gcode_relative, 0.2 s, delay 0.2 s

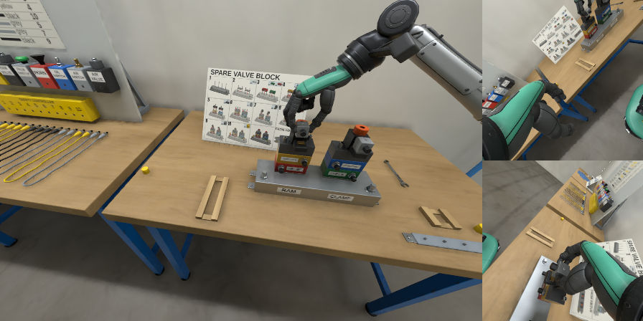R 530 -208 227, -6 1 -100, 33 94 -1, 22, tips 14 32 123, 24 68 125, 7 69 125, -10 43 56, -22 42 51. L 269 330 302, -1 0 -100, -86 50 1, 55, tips 15 -12 124, 24 -81 125, 6 -82 126, -9 -40 66, -22 -39 59. Base. Camera 184 -10 429, 76 -10 -65, -11 -99 2

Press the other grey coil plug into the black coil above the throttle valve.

T1 G91 G1 X-0.4 Y-1.8 Z-3.9 A1.6 B-0.5 C0.5 S6.8
